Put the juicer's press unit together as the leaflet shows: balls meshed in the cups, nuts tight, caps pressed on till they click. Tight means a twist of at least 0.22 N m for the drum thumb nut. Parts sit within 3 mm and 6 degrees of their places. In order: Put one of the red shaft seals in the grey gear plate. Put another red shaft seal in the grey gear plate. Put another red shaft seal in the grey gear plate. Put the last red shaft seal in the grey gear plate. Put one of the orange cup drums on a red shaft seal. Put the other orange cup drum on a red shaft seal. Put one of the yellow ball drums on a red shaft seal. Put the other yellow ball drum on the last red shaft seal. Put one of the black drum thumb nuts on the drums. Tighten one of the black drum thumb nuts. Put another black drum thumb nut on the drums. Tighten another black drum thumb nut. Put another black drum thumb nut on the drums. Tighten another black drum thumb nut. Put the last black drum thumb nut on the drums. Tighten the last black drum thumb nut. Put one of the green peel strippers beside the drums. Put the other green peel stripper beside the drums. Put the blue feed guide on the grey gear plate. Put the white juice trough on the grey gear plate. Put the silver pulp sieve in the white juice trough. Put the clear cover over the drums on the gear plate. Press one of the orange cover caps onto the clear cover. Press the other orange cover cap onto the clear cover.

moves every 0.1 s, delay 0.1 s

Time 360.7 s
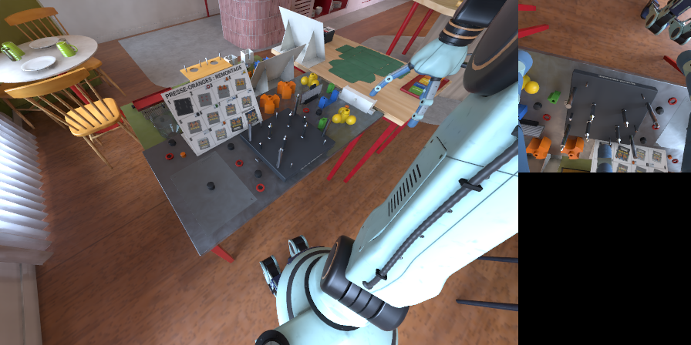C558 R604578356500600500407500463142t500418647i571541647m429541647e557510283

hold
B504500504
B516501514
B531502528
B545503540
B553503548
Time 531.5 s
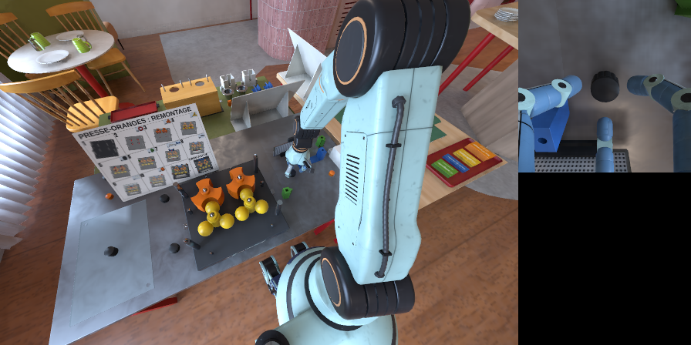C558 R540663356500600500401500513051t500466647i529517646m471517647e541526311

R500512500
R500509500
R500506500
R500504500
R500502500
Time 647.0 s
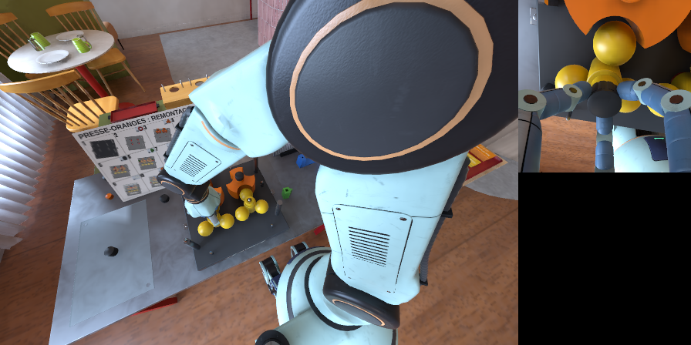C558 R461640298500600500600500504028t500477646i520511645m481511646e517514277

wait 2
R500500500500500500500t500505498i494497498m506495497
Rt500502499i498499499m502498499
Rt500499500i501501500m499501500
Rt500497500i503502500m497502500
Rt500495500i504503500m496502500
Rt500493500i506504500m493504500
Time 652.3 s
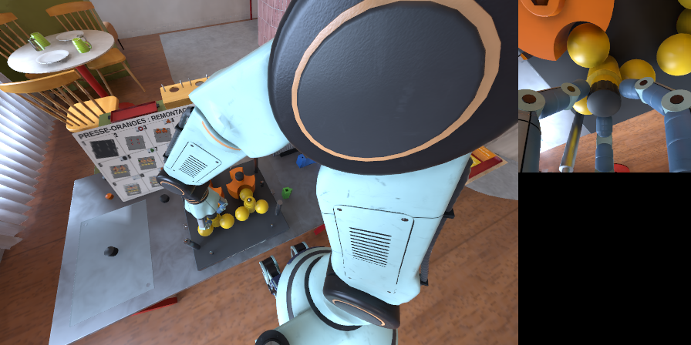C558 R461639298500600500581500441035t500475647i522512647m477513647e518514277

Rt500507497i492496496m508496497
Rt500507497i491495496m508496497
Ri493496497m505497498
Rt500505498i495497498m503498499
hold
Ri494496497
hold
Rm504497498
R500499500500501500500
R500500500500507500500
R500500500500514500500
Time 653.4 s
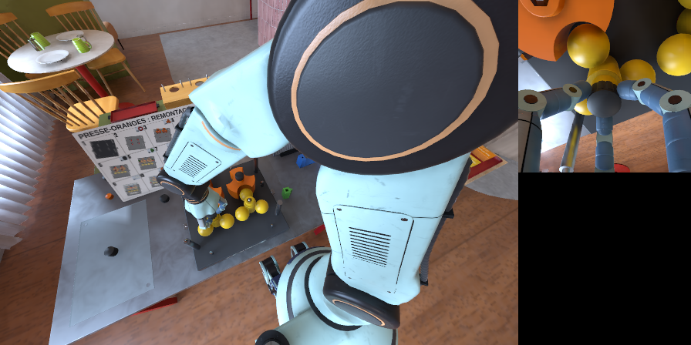C558 R461639298500600500581500441030t500477646i520511646m481511646e518514277

R500500500500522500500
R500501500500529500500
R500501500500534500500
R500501500500539500500
R500501500500541500500
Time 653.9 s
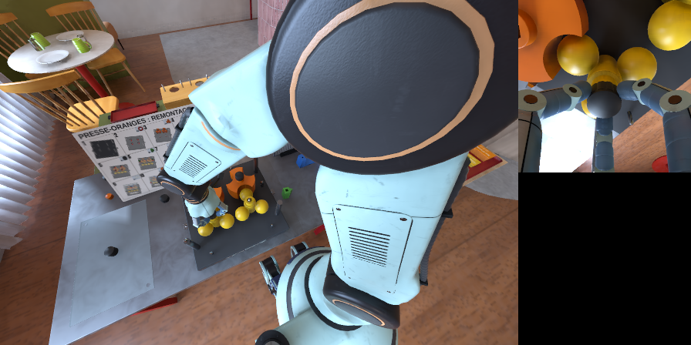C558 R461640298500600500547500412029t500477646i520511646m481511645e517514277

R500501500500541500500t500507497i492495497m506496497
R500501500500541500500t500508497i491494496m507495497
R500501500500541500500
R500501500500541500500
R500500500500540500500
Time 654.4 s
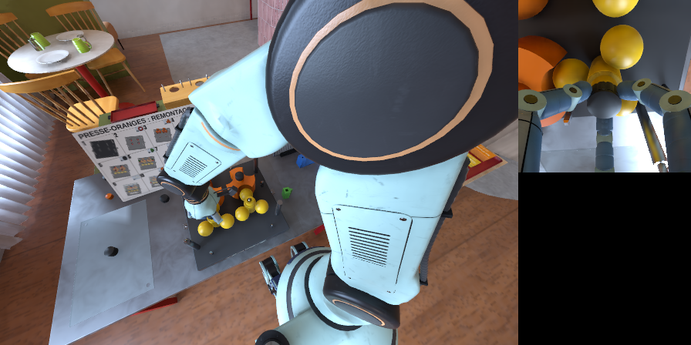C558 R461640298500600500471500404029t500477646i519511646m481511645e517514277

R500501500499541500500
R500501500499541500500
R500500500500541500500
R500501499500541500500
R500501499500540500500
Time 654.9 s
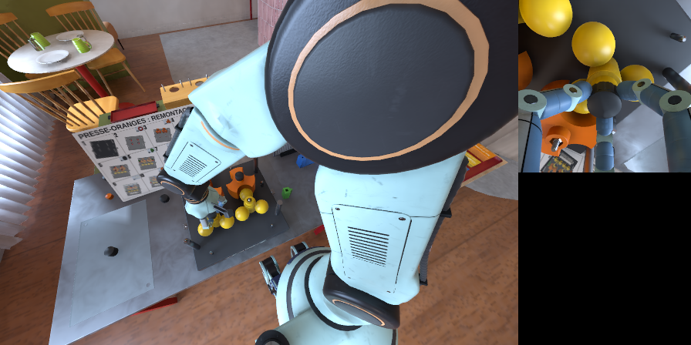C558 R461640298500600500412500453029t500477646i519511646m481511645e517514277

R500500500500541500500
R500501500500541500500
R500501500500541500500
R501500500500540500500
R501501499500541500500
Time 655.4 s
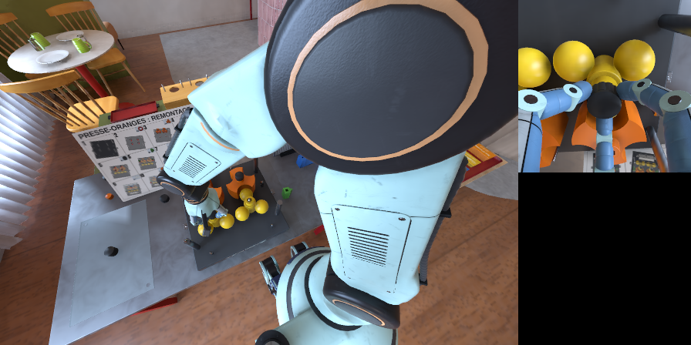C558 R461640298500600500404500527029t500477646i519511646m480511645e517514277

R500501499500541500500m508495496
R500500500500540500500
R500501500500541501500
R500501499500542501500
R500500499500541500500
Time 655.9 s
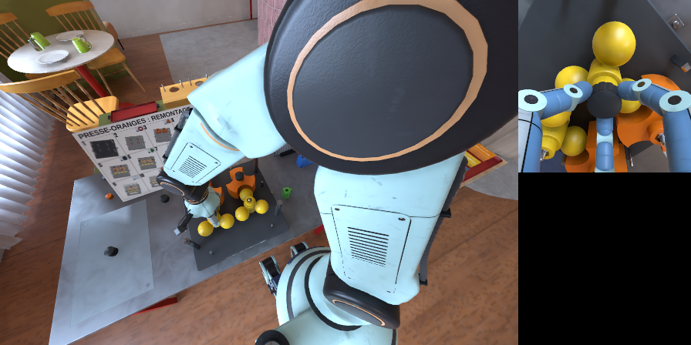C558 R461640298500600500451500587029t500478646i519511646m481511645e517514277

R500501500500541500500
R500501500500541500500
R500500499500541500500
R500501499500541500500
R500501500500541500500
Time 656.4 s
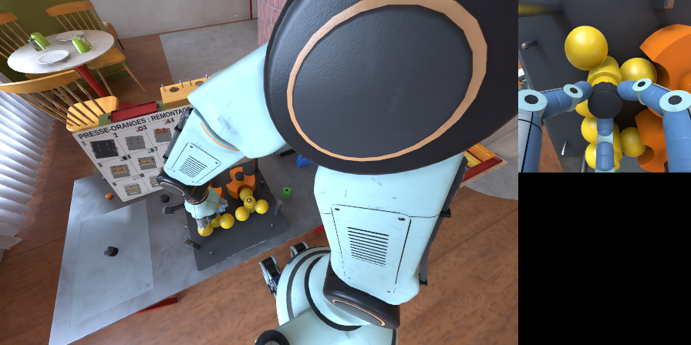C558 R461640298500600500526500597029t500478646i520511646m481512645e517514277

R500500500500541500500
R500500499500540500500
R500501499500540501500
R500501500500540500500
R500501500500537500500m507493497
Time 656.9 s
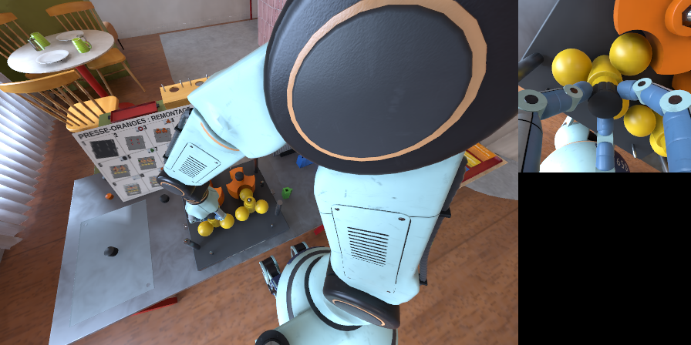C558 R461640298500600500586500551029t500478646i520511646m481512645e517514277

R500501500500532500500
R500500500500525500500
R500500499500518500500
R500501499500510500500
Rt500506498i492495497m506495497
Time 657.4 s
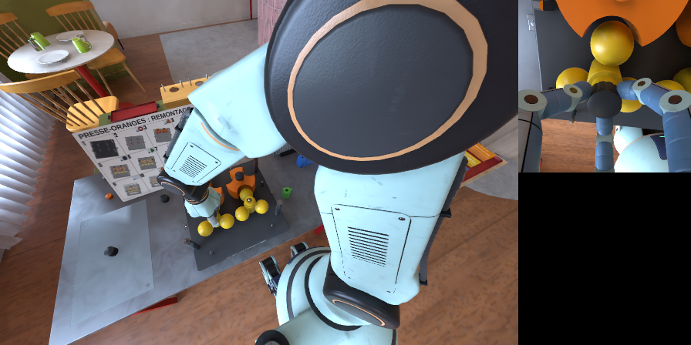C558 R461640298500600500600500499029t500477646i520511646m481511645e517514277

Rt500507497i490494496m507494497
hold
R500500500500500500500t500506498i493496497m505496498
Rt500502499i497499499m502499499
Rt500499500i501501500m499501500
Rt500497500i503502500m497502500
Rt500495500i504502500m496502500
Rt500493500i506504500m493503501
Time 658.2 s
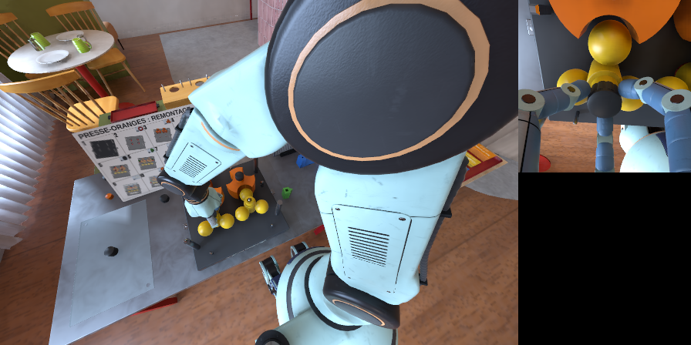C558 R461640298500600500600500496034t500475646i522512646m479512645e517514277

Rt500495500i504503500m495502501
hold
hold
R500499500m499501500
R500498500500498500500
R500499500500490500500
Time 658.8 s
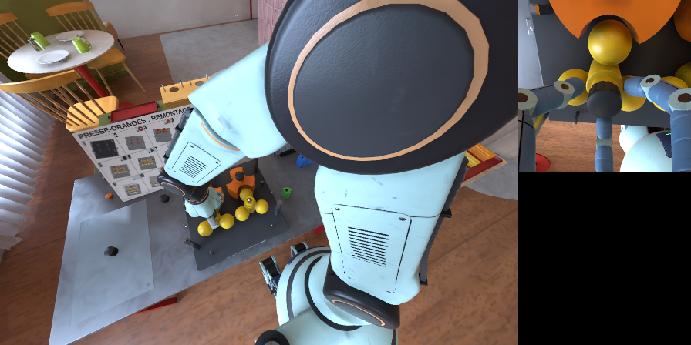C558 R461640298500600500600500496045t500469646i527515646m474515646e517514277

R500500500500482500500
R500500500500472500500
R500500500500464500500
R500500500500455500500
R500500500500450500500
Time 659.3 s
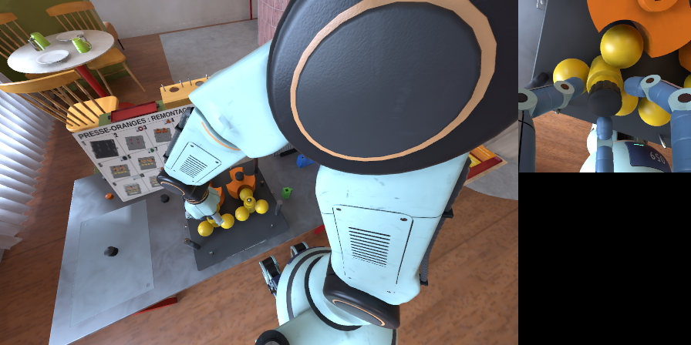C558 R461640298500600500593500536045t500469646i527515646m473515646e517514277

R500500500500448500500
R500500500500447500500
R500500500500448500500
R500500500500448500500
R500500500500448500500
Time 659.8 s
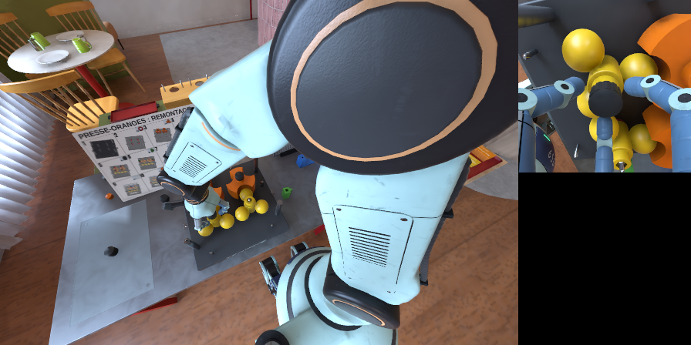C558 R461640298500600500521500598046t500469646i527515646m473515646e517514277

R500500500500448500500
R500500500500448500500
R500500500500448500500
R500500500500448500500
R500500500500448500500
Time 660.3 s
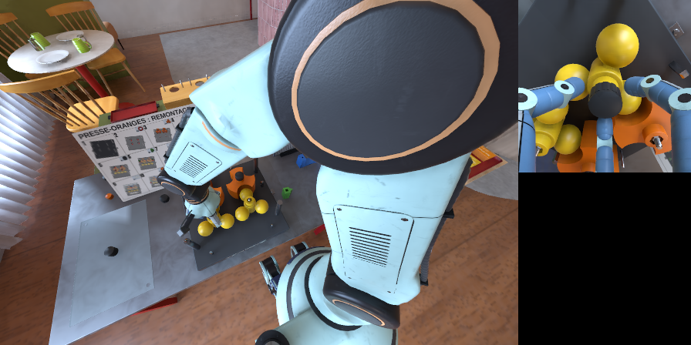C558 R461640297499600500430500571046t500469646i527515646m473515646e518514277

R500500500500447500500
R500500500500447500500
R500500500501447500500
R500500500501448500500
R500500500500448499500
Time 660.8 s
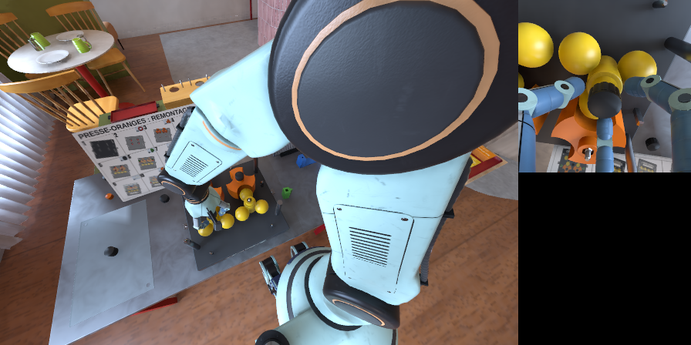C558 R461640297499600500402499479046t500469646i527515646m473515646e518514277

R500500500500448499500
R500500500500448500500
R500500500500448500500
R500500500500448500500
R500500500500447500500
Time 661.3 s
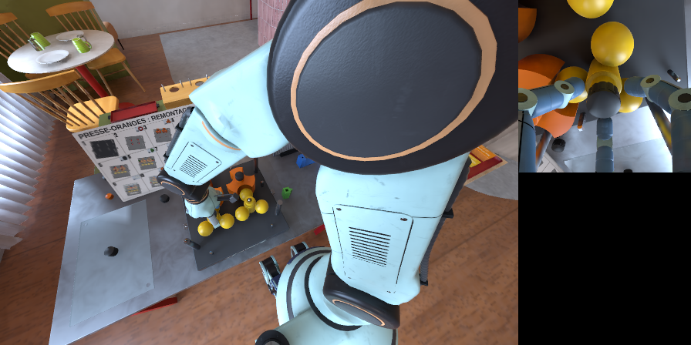C558 R461640298500600500464500407046t500469646i527515646m473515646e517514277

R500500500500448500500
R500500500500449500500
R500500500500453500500
R500500500500459500500
R500500500500468500500
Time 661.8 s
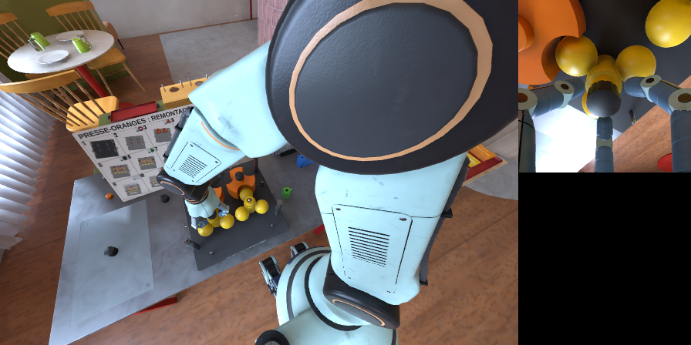C558 R461640298500600500556500417046t500469646i527515646m473515646e517514277

R500500500500477501500
R500500500500488501500
R500500500500496500500
hold
Rt500504500i497498500m503498500
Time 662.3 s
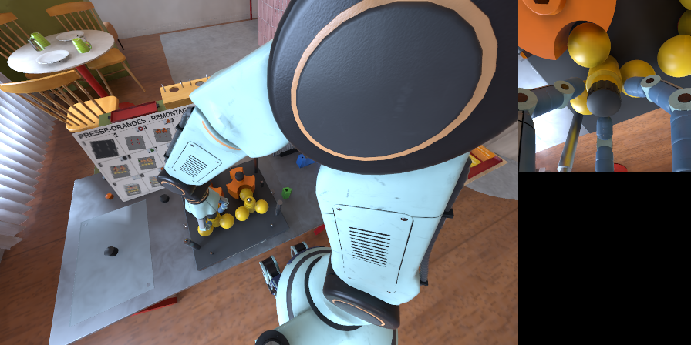C558 R461640298500600500582500443046t500469646i527515646m473515646e517514277

hold
Rt500504500i497498500m503498500
Rt500504500i497498500m503498500
Rt500504500i497498500m503498500
Ri497498500m503498500
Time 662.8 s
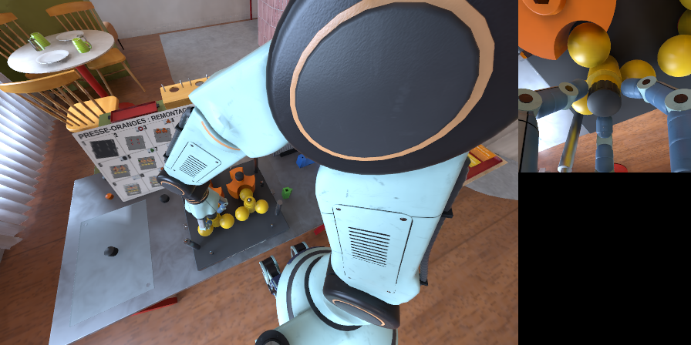C558 R461640298500600500582500443037t500474646i523513646m477513646e517514277

Rt500502499i497499499m503499499
Rt500505498i494497498m506497498
Rt500506498i492496497m507496497
Rt500504498i495497498m504497498
R500499500t500505498i494497498m505497498
hold
hold
Ri494496498
hold
hold
R500499500
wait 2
R500499500500503500500
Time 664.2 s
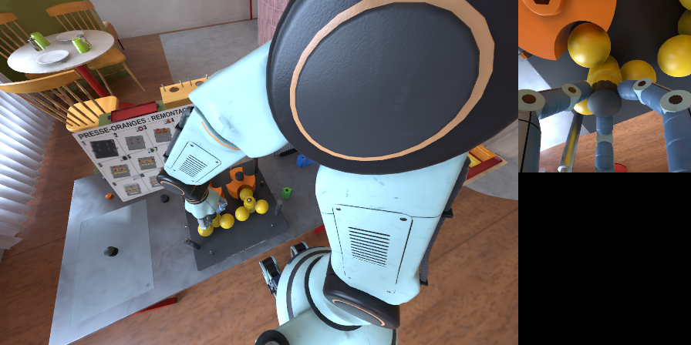C558 R461640298500600500582500443030t500476646i520511646m481511645e517514277

R500499500500508500500
R500500500500514500500
R500500500500520500500
R500500500500525500500
R500501500500529500500
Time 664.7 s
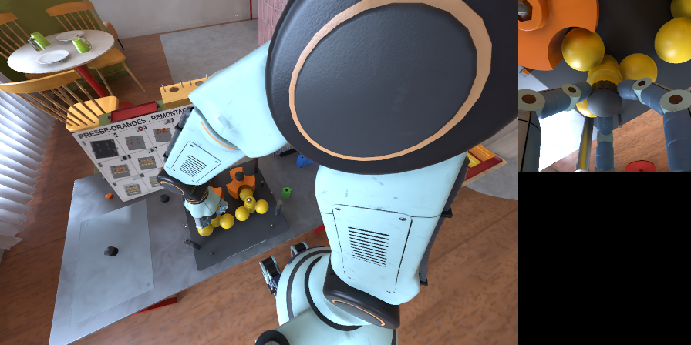C558 R461640298500600500565500424030t500476646i520511646m481512645e517514277

R500501500500531500500
R500501500500532500500
R500501500500532500500
R501501500500532500500i494496497m504496498
R501501500500532500500t500506498i493496496m505495497
